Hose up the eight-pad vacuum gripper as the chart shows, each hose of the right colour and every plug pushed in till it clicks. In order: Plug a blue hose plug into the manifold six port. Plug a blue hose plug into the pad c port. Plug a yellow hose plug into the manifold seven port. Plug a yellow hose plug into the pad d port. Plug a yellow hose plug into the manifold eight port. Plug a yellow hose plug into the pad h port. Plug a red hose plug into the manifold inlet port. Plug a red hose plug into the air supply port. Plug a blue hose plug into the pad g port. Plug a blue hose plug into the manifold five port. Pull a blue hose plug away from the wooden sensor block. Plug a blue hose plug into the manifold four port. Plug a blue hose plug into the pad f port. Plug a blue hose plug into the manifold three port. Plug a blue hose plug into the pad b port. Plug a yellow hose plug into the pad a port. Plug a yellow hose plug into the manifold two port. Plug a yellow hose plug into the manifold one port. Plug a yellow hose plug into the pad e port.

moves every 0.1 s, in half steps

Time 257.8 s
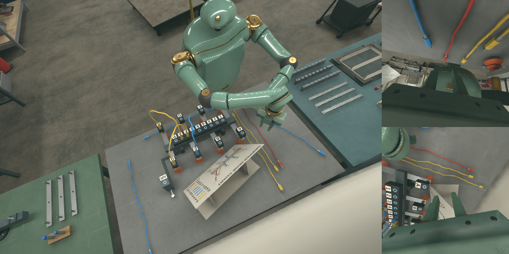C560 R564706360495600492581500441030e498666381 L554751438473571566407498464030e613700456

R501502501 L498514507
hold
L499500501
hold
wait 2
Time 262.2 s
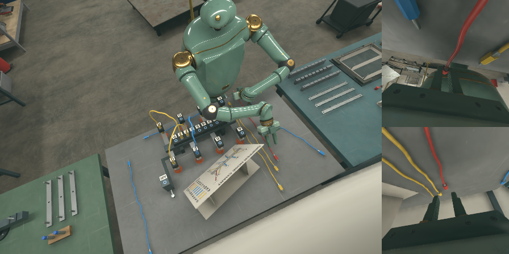C560 R584755355525570434594499535030e499702386 L545762462474571566407498464015e616712466

hold
R499498501
R500502497
R508518476
R513536455497500500500
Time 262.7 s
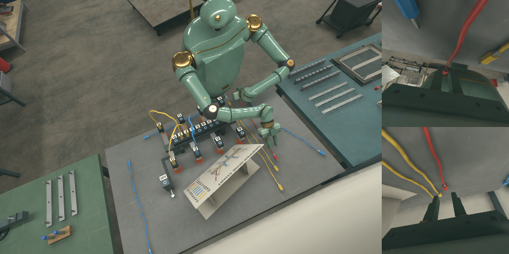C560 R585758352525570434594500535030e500702387 L545762462474571566407498464015e616712466

R516546447
R515546451
R511538465 L500498500500498500500
R509528478 Le500508506
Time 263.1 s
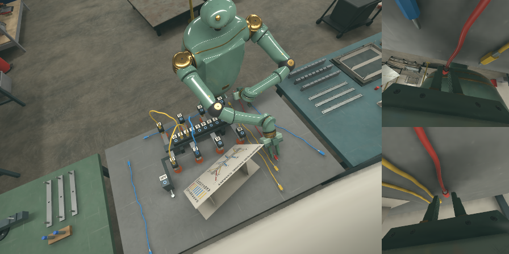C560 R588767342525570433594500535030e506705392 L545762462473571566407498464015e616712467

R506518486
R503512494
L499500501
hold
hold
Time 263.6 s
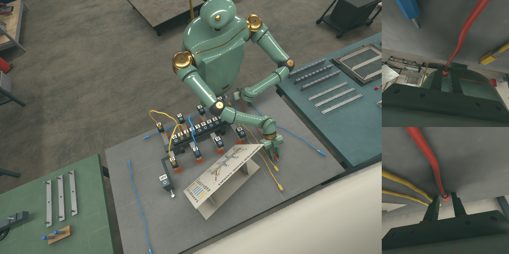C560 R589769341526570433594500535029e509706394 L545762462473571566407498464015e616713467

R500502500500500500471
hold
hold
hold
hold
